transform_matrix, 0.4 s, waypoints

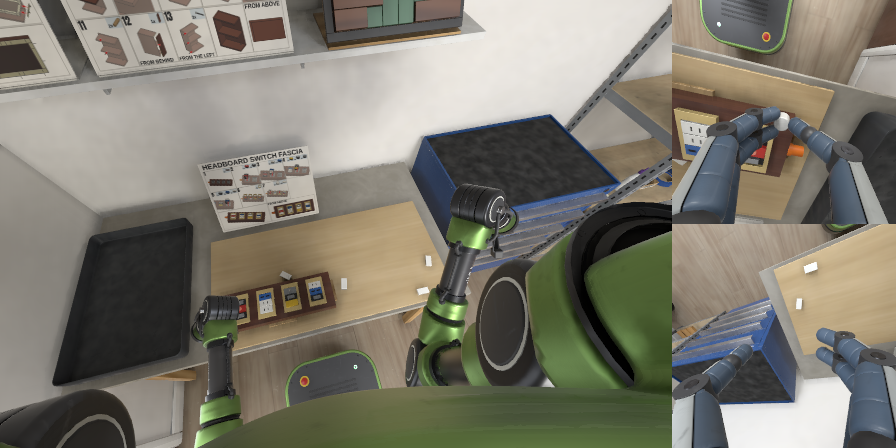R 338 -463 379, 16 -19 -97, 25 96 -15, 70, tips 0 -44 145, 12 43 147, -12 43 146. L 313 291 100, 1 -2 -100, -13 99 -2, 9, tips 0 13 145, 12 -13 147, -12 -13 147. Base. Head -14 59. Camera 97 -17 1010, 50 -12 -86, -24 -97 0
right matrix: -0.954 0.255 0.158 0.338 0.224 0.956 -0.189 -0.463 -0.199 -0.145 -0.969 0.379; gripper: 0.070; thumb: 0.000 -0.044 0.145; index: 0.012 0.043 0.147; middle: -0.012 0.043 0.146
left matrix: -0.992 -0.129 0.005 0.313 -0.129 0.991 -0.022 0.291 -0.003 -0.023 -1.000 0.100; gripper: 0.009; thumb: 0.000 0.013 0.145; index: 0.012 -0.013 0.147; middle: -0.012 -0.013 0.147
base: 0.000 0.000 0.000
head: -0.243 1.029

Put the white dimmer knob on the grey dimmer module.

right matrix: -0.954 0.254 0.157 0.339 0.224 0.956 -0.189 -0.463 -0.198 -0.145 -0.969 0.379; thumb: 0.000 -0.045 0.145; middle: -0.012 0.043 0.147
left matrix: -1.000 -0.020 -0.001 0.393 -0.020 0.999 -0.027 0.132 0.002 -0.027 -1.000 0.102; gripper: 0.000; thumb: 0.000 0.008 0.143; index: 0.012 -0.008 0.145; middle: -0.012 -0.009 0.145
head: -0.240 1.029
